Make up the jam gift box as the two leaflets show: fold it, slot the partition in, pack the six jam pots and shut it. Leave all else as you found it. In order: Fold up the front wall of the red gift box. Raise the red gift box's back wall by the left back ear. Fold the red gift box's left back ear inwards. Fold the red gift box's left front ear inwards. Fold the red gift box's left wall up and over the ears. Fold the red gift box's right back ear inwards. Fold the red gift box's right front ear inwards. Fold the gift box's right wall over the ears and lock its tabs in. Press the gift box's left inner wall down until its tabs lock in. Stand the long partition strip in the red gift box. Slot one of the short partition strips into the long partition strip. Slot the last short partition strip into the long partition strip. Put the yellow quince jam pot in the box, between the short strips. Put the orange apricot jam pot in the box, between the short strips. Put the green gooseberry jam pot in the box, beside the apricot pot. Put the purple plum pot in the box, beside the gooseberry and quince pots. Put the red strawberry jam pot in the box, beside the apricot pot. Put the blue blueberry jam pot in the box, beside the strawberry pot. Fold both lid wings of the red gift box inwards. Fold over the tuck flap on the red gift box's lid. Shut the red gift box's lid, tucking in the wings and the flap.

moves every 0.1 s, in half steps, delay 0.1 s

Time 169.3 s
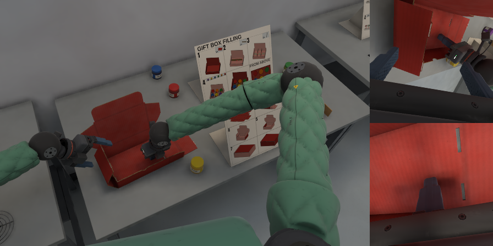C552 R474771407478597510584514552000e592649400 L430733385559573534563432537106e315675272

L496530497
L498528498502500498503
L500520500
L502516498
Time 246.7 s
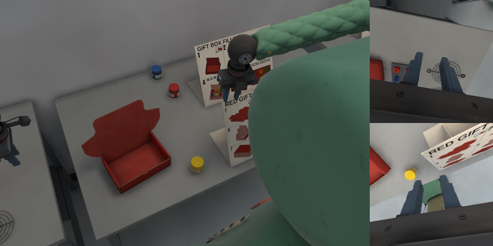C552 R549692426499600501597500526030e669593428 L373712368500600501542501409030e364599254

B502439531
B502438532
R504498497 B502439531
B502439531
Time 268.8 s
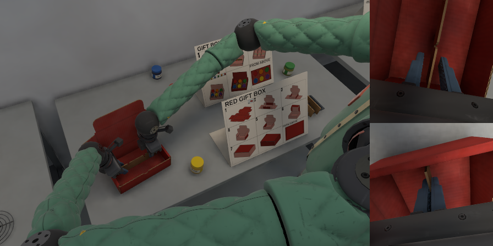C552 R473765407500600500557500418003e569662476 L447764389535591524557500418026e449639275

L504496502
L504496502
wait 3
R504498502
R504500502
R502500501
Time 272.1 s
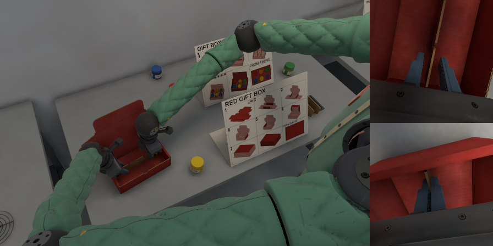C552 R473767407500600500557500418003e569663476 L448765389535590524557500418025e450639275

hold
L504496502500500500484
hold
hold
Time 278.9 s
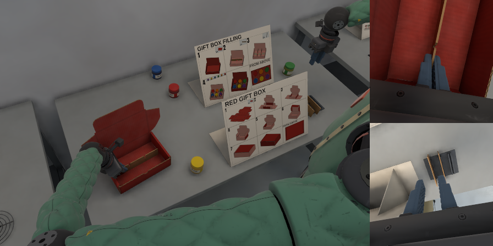C552 R655717497500600500592500539024e760597469 L448765389535591524557500418002e449641275

R542586483500492500500e484508523
R530594480500492500500
R519596480
R511600479
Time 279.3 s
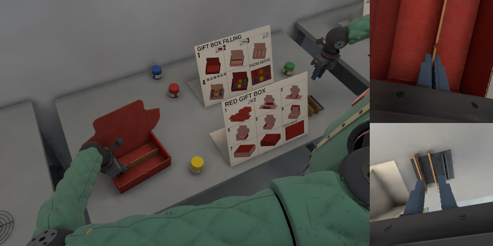C552 R662737493500600500590500544024e755598476 L448765389535591524557500418002e450640276

R506592485
R503582493e432524567
R502570494
R500558496
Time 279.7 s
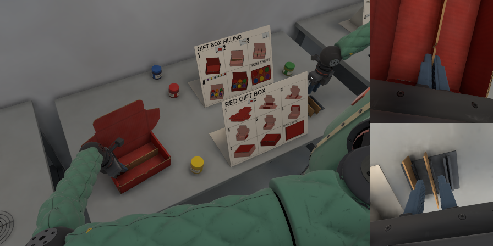C552 R663756492500600500590500544024e742603488 L448765390535591524557500418002e450640276

R500546496
R500532496
R499516497
R501504498
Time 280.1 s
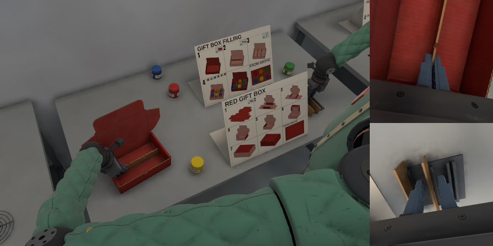C552 R662764491500600500590500544024e736607493 L448765389535591524557500418002e450640276

hold
hold
hold
R499498497
R499498497500500500492
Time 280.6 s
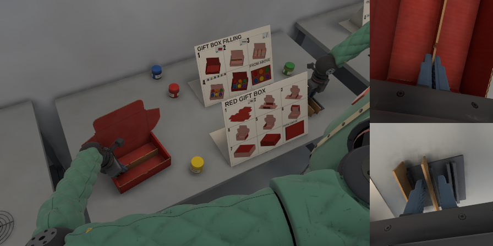C552 R662764491500600500590500544024e736607494 L448765389535591524557500418002e450640276

R500500496
R498502495
hold
hold
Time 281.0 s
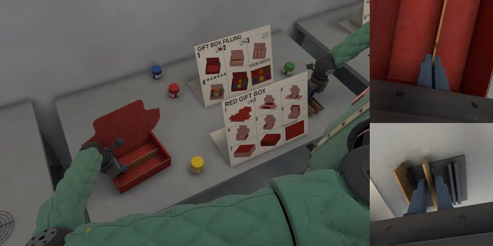C552 R662765491500600500590500544016e735607494 L448765389535591524557500418002e450640276

R502498496500500500484
hold
hold
R501498498
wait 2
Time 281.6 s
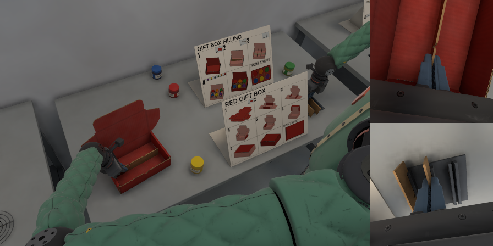C552 R662765491500600500590500544003e735607494 L448765389535591524557500418002e450640276

R501496498
R501492498
R502486496
R502474496
R502462496
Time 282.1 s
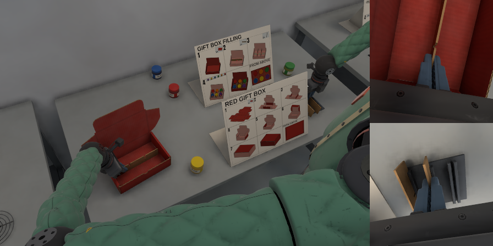C552 R662763491500600499590500544003e737606493 L448765389535591524557500418002e450640276

R502450496
R502442496
R501442498
R499448497
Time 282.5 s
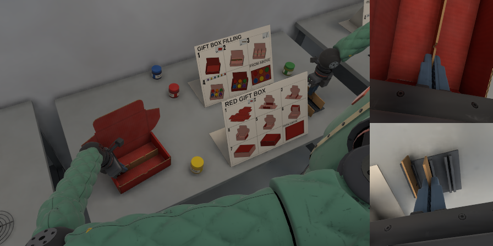C552 R662752491500600500590500544003e745601486 L448765389535591524557500418002e450640276

R498468499
hold
hold
R501498498
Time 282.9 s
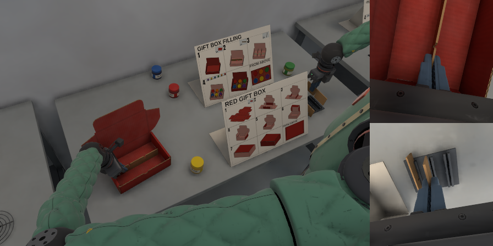C552 R662748491500600500590500544003e747600484 L448765389535591524557500418002e450640276

hold
hold
R501496494
R499496493
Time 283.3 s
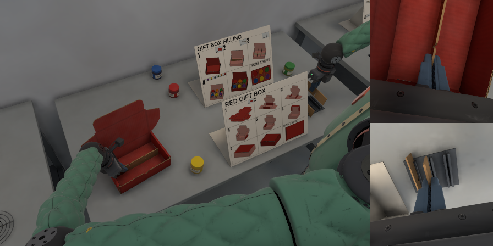C552 R662748491500600500590500544003e747599484 L448765389535591524557500418002e450640276

hold
hold
hold
R502488496
R503474497
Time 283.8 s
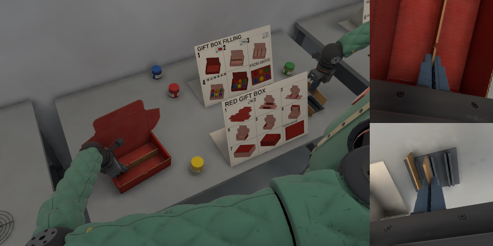C552 R662747491500600500590500544003e747599484 L448765390535591524557500418002e450640276

R503458499
R502446501
R499432502
R499420506
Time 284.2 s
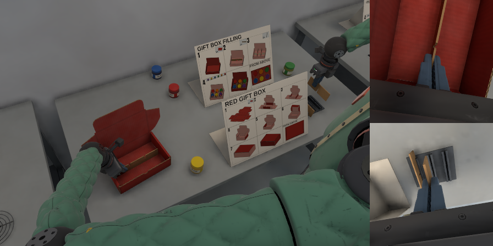C552 R662736491500600500590500544003e753594477 L448765389535591524557500418002e450640276

R496410509e532478459
R493400512
R486396513503500499500e526486465
R477396514
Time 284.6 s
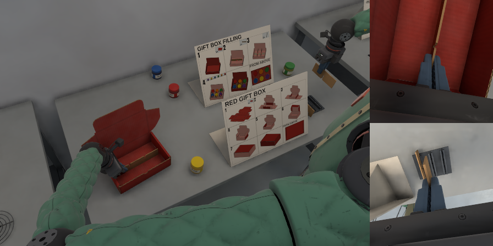C552 R660716494500600500590500544003e761589467 L448765389535591524557500418002e450640276

R461400516
R447410517498498499500e489516515
R430420511
R419430507500498500500
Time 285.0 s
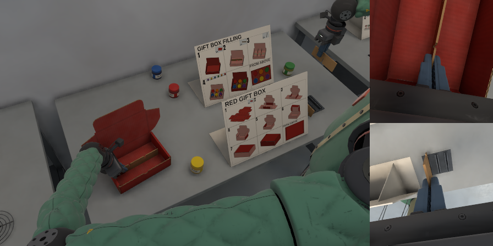C552 R650697498500600500590500544003e761590467 L448765389535591524557500418002e450641276

R409446498
R403466489500498500500
R396482478500496500500
R400492470
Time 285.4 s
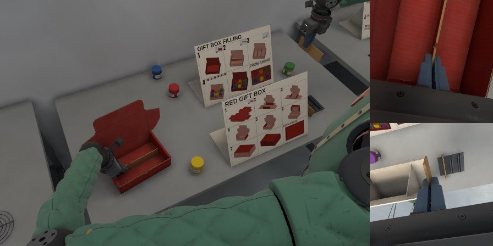C552 R629689496501600500589499546003e749596482 L448765390535591524557500418002e450640276

R403496463502496501500
R404496459
R406496460499498502500
R405498457499496502500e390536575
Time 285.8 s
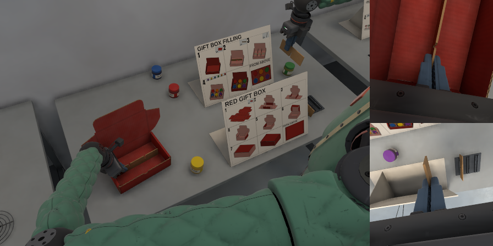C552 R608689489500600501588499548003e730604498 L448765389535591524557500418002e450640275

R406496456
R404496455500498500500
R407498452500498500500e375534558
R405494449500496500500
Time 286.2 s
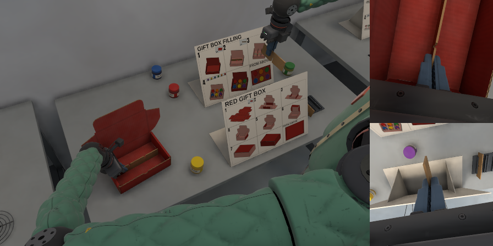C552 R587689479501600500587499550003e707611511 L448765389535591524557500418002e450640276

R407492447
R408496446499498502500
R410496446501496503500e369526531
R411496445
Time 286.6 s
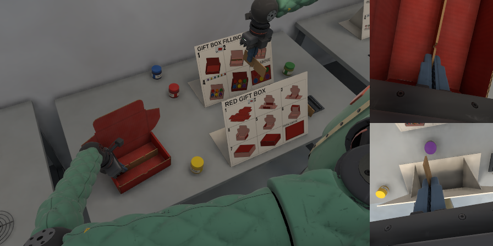C552 R567689469500600500586500552003e681617519 L448765389535591524557500418002e450640275

R411496443500498500500
R410498440500498500500
R413502439
R412504436499498502500e367522496
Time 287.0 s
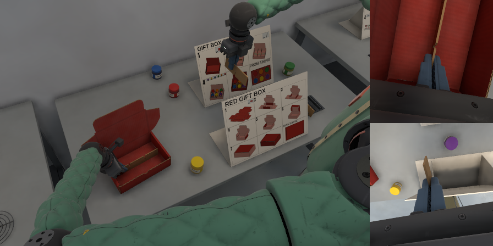C552 R547689457500600501585499553003e654622522 L448765389535590524557500418002e449640275

R411508438
R415512440500498500500
R419516440500496500500
R418518441
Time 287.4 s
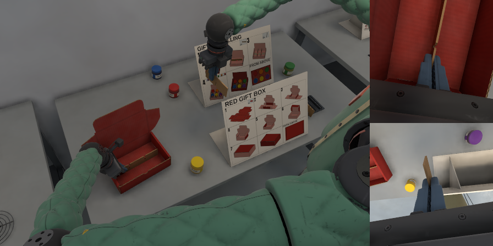C552 R528692444501600500584499554003e628627519 L448765389535590524557500418002e450640275

R418520441
R418522441
R417524441501498503500e392522458
R418528443
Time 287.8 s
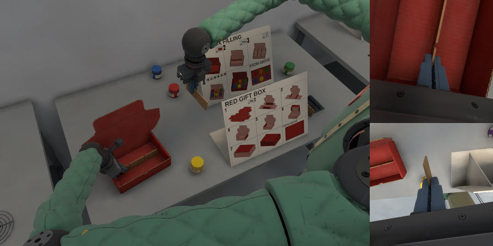C552 R509697431501600500583499555003e605632511 L448765389535590524557500418002e450639275

R419528446499498502500
R419534446
R425536453499498502500
R427544452
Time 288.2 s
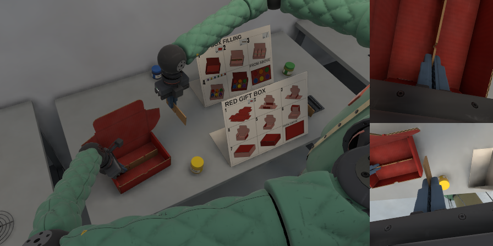C552 R491705419501600500583499556003e586637501 L448765389535590524557500418002e450639275

R431554458501498503500
R432566460
R438572467
R445576472
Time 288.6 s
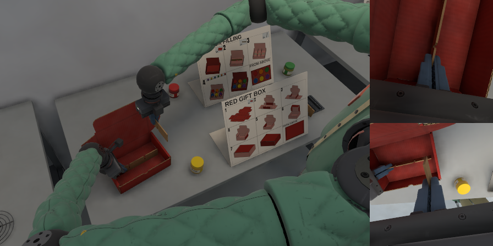C552 R476719410501600501582499557003e573645489 L448765389535590524557500418002e449639275

R453582478
R460588483
R471582492
R481576498
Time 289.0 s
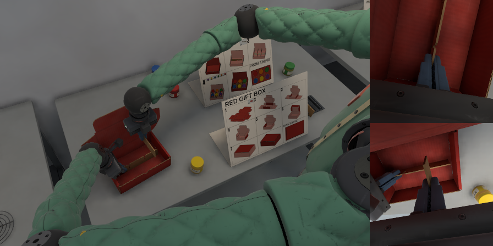C552 R466738406500600500582499557003e566653479 L448765389535590524557500418002e449639275

R490566502
R496552500
R499538502
R501526503
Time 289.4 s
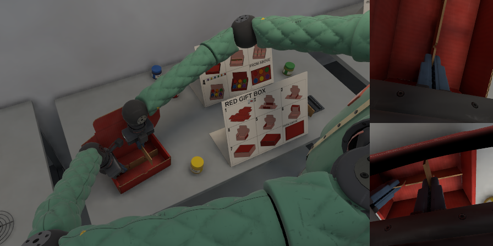C552 R464750406500600501582500557003e565659475 L448765389535590524557500418002e449639275

R502512501
hold
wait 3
R504498502
R505498504
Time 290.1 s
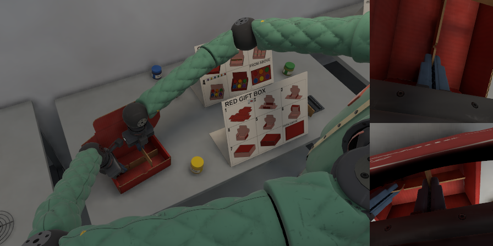C552 R464752406500600501582500557003e565660474 L448765389535590524557500418002e449639275

hold
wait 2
R504498502
R503502503
R504506506
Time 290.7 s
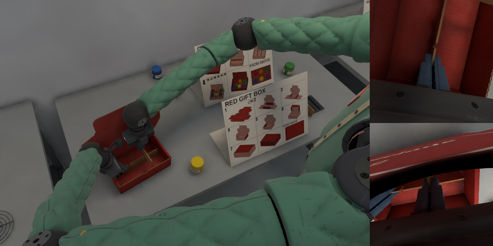C552 R464752407500600501582500557003e565660474 L448765389535590524557500418002e449639275

R502508505
R501508503
R503508499
R503508499
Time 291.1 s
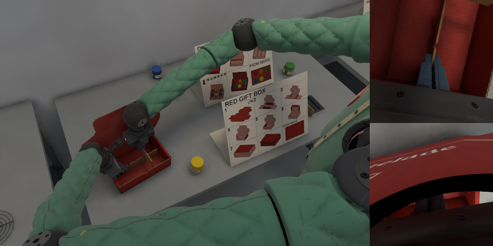C552 R464755408500600501582500557003e566661474 L448765389535590524557500418002e449639275

R503508499
R503506499
R503508499
R503508499
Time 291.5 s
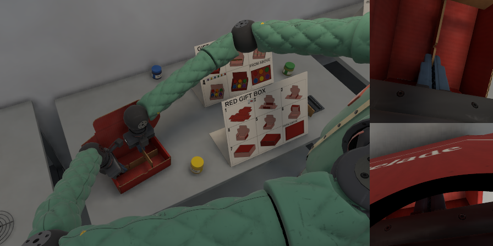C552 R464757408500600501582500557003e566662473 L448765389535590524557500418002e449639275

R504508500
R504508502
R502508501
R502508501
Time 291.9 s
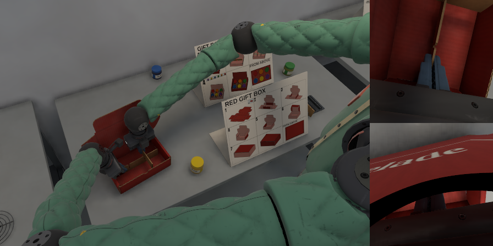C552 R464760408500600501582500557003e566664472 L448765389535590524557500418002e449639275

R504508500
R504508500
R504510500
R504512500
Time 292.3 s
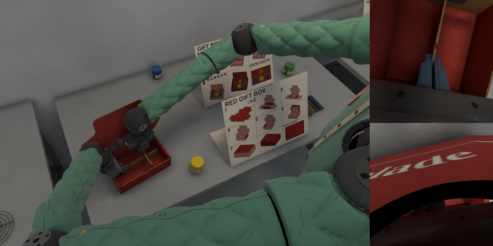C552 R464762408500600500582500557003e566665471 L448765389535590524557500418002e449639275

R503512499
R502510501
R504508502
R504508502
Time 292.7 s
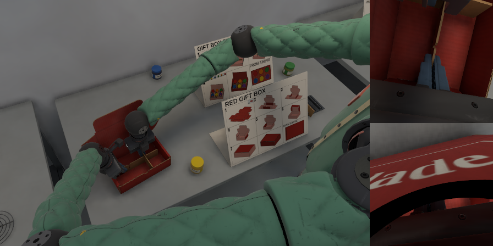C552 R464765407500600500582500557003e565666470 L448765389535590524557500418002e449639275

R504508502
R504508502
hold
R504496502
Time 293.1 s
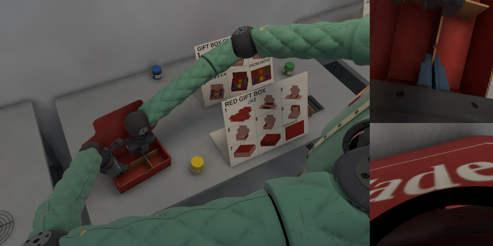C552 R464766407500600500582500557003e565666470 L448765389535590524557500418002e449639275

hold
hold
hold
R504496500500500500500
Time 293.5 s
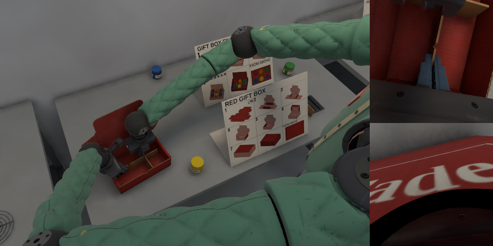C552 R464766408500600500582500557003e565666470 L448765389535590524557500418002e450639275

hold
R504496500500500500518 L503496499500500500517
hold
L502496501
hold
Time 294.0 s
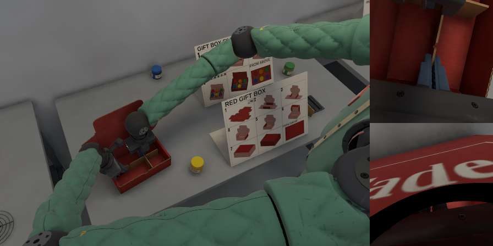C552 R464766408500600500582500557021e566666470 L448765389535590525557500418019e450639275

hold
hold
R502494501 L503492499499500502503
R502486501 L499486497
R503478499500500500505 L498480495500500500500
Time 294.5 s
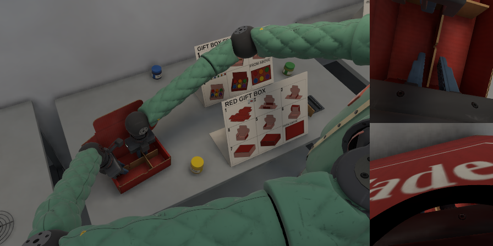C552 R464766408500600500582500557021e566666471 L448764389535591524557500418022e449639275

R503474499 L498478495
R504466500500500500503 L496474494
R506456501 L492466492
R507442499498500499500 L489456489500500500504
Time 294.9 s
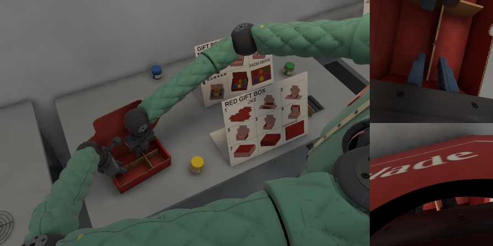C552 R465760408500600501582500557023e566662473 L446760388535590524557500418022e449636272

R507430499 L486448487e496480494
R513420501 L480442481499500502506
R525410507 L470434474498500506500
R535402510 L464432467493500510500
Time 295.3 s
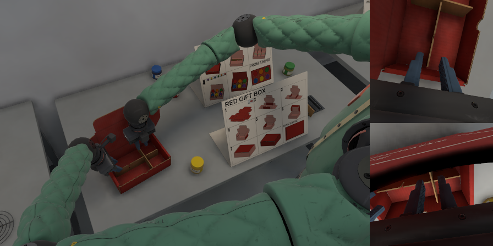C552 R466745408500600500582500557024e567655479 L442749384534591524557501418028e449629265

R546406515500500500504 L460432466491500511500e494458489
R552414520 L461440464490500513500
R560418528 L456442462490500513500
R567422533 L449444457490500513503
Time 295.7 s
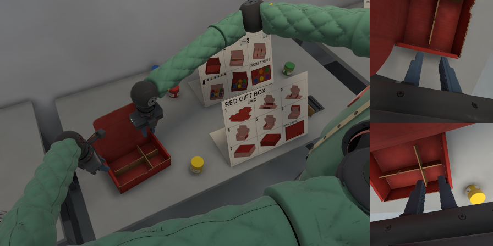C552 R476725411500600500582500557028e575645491 L433736376526595519557501418028e448619259

R574432536499500497497 L446448458490500513500e499472493
R580438541 L446452459490500513504
R584448549500502500500 L452458464491500511500
R585456551 L461468468494500508500
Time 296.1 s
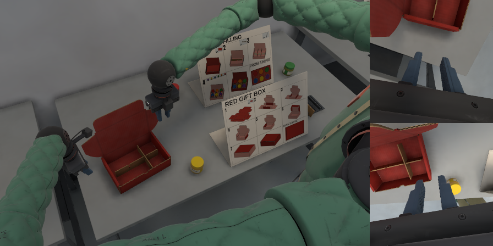C552 R492711419500600500582500557025e589638502 L421725368517598512557501418032e449612253

R587462552501502498500 L467474471495500507500e498488506
R587464552 L472482473495500507500
R586466554499502497500 L479484482496500505500
R586470554498504499500 L488492488497500503500
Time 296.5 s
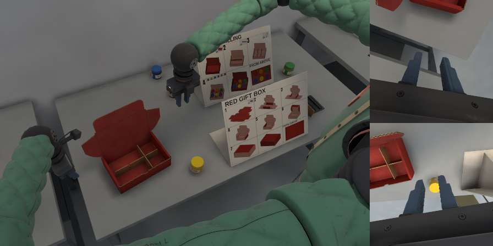C552 R510703430500600500583500556025e608633512 L413721362512599509557501418032e450609251

R584474553
R588476555 L500496500
R588478553501502498500
R589480555
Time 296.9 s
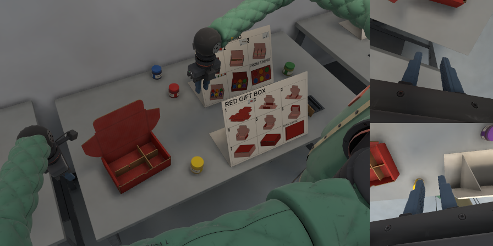C552 R528698442500600500584500554025e630628519 L412720361511599508557500418032e450609251

R587486557
R586490558500502500500e602478511
R589492557
R592494554500502500500
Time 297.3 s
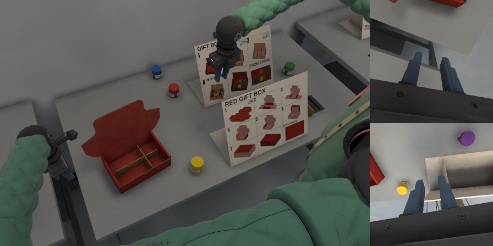C552 R546695454500600500585500553025e655623521 L412720361511599508557500418032e450609251

R594498551501504498500
R592500550
R592498550500502500500e607474485
R591498547500504500500
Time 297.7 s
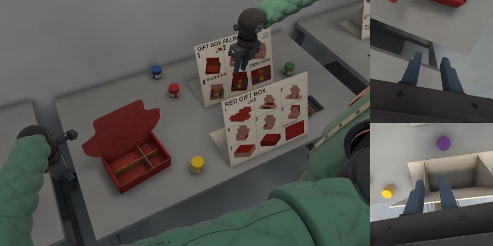C552 R566695466500600500586500551025e681618519 L412720361511599508557500418032e450609251

R593498546 L503498499
R596498545
R592496544500502500500
R592498544500504500500
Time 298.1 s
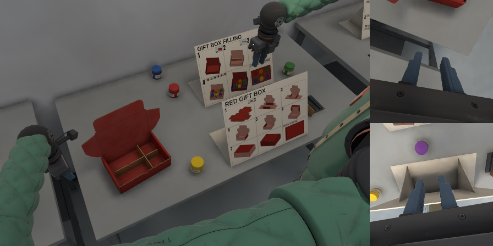C552 R586695476500600500587500550025e707612511 L412720361511599508557500418032e450609251

R592500539500504500500
R593500537500504500500
R594498535501504498500
R594496534
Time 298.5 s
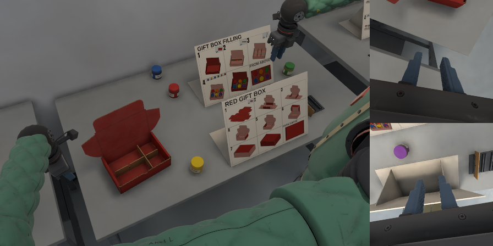C552 R606695485500600500588500547025e729605499 L412720361511599508557500418032e449609251

R597494533500502500500
R601496534500504500500e578470435
R600500530
R598512524500502500500
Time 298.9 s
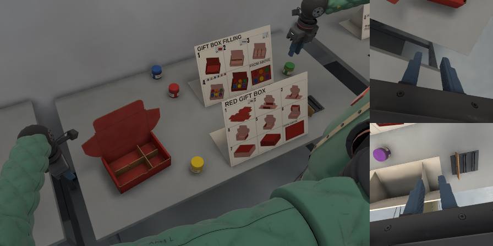C552 R626695493500600500589500545025e748597483 L412720361511599508557500418032e449609252

R597528517
R591540511501502498500
R584550503e527486466
R577562498
